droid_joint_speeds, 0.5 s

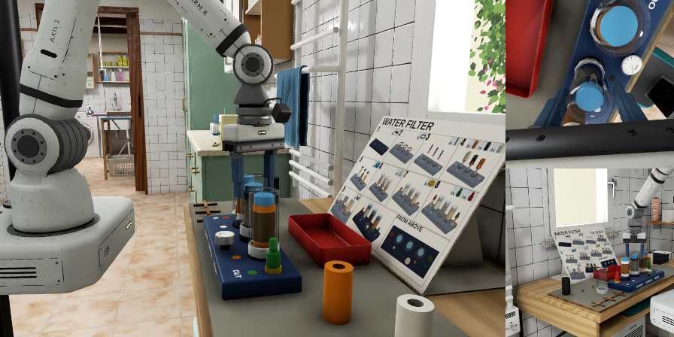R joints 7 12 125 0 43 -131, 455 -47 142, 0 0 -100, -83 -56 0, 60. Torso joints 455. Base. Camera 422 -761 309, 4 98 -18, 100 -4 0

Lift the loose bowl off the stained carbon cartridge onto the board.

[0.00, 0.00, 0.00, 0.01, 0.00, 2.07, 0.46, 0.000, 0.000, 0.000, 0.000]
